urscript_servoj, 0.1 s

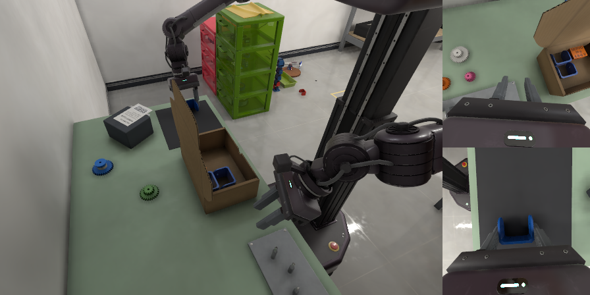R joints 20 42 -29 51 -68 -15 -26, 415 -361 826, -2 34 -94, 100 5 0, 66. L joints -24 31 -3 110 -31 -38 34, 425 239 934, 54 -20 -82, -35 -94 0, 36. Torso joints 931. Base. Camera 612 465 1396, -28 -67 -69, -93 38 0
servoj([0.3441, 0.7331, -0.4978, 0.8988, -1.1951, -0.2664, -0.4591]) # right
rq_move(103) # right
servoj([-0.4199, 0.5486, -0.0511, 1.9193, -0.5360, -0.6600, 0.5900]) # left
rq_move(173) # left
set_torso([0.931])
set_base([0.000, 0.000, 0.0000])

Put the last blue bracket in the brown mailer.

servoj([0.3410, 0.7389, -0.4937, 0.9122, -1.2026, -0.2676, -0.4496]) # right
rq_move(126) # right
servoj([-0.4201, 0.5487, -0.0509, 1.9198, -0.5368, -0.6607, 0.5907]) # left
set_base([0.000, 0.000, -0.0003])
